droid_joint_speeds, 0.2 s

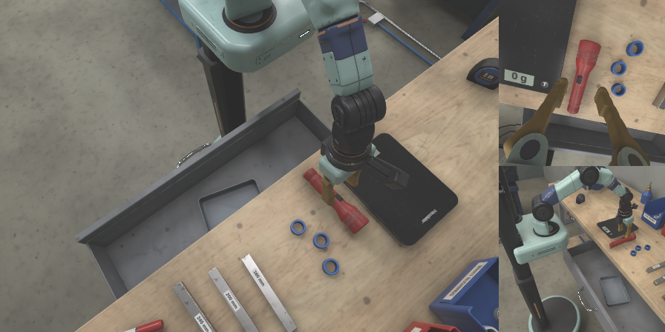R joints 13 49 80 5 39 -17, 456 -81 240, 21 0 -98, 1 -100 0, 47. Torso joints 830. Camera 502 -316 783, -33 21 -92, 60 80 -3

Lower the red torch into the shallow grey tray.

[0.00, 0.24, -0.04, 0.02, -0.20, -0.03, 0.53, 0.000]
